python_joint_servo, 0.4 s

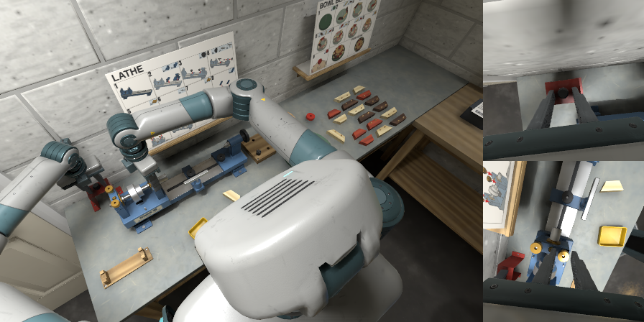R joints 85 6 -86 93 -95 94 -13, 559 79 196, 0 0 -100, -99 -16 0, 35. L joints 79 39 -88 87 72 -76 51, 724 259 107, 21 0 -98, 3 -100 0, 41. Torso joints 806. Base. Camera 49 83 926, 47 -34 -82, -57 -82 1
right.servo_j([1.490, 0.112, -1.501, 1.622, -1.652, 1.639, -0.224])
right.gripper.move(0.035)
left.servo_j([1.372, 0.680, -1.537, 1.513, 1.253, -1.332, 0.897])
left.gripper.move(0.041)
torso.move(0.806)
base.move(0.000, 0.000, 0.000)

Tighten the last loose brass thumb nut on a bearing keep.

right.servo_j([1.509, 0.114, -1.526, 1.625, -1.638, 1.612, -1.214])
